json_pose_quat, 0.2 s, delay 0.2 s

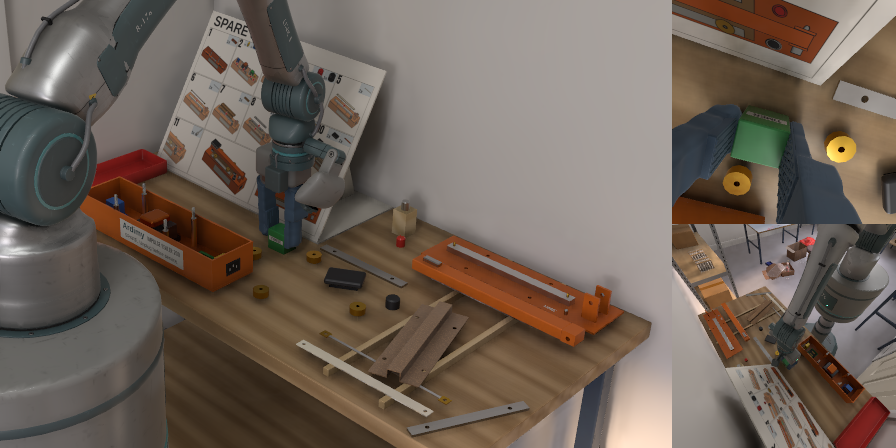R 560 197 27, 0 0 -100, 16 -99 0, 35. Base. Camera -418 -1043 895, 58 67 -47, 77 -64 4
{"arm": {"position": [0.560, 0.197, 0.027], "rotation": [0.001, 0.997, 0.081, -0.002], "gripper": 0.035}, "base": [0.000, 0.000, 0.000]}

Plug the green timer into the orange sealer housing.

{"arm": {"position": [0.560, 0.196, 0.038], "rotation": [0.001, 0.997, 0.080, -0.002], "gripper": 0.001}}
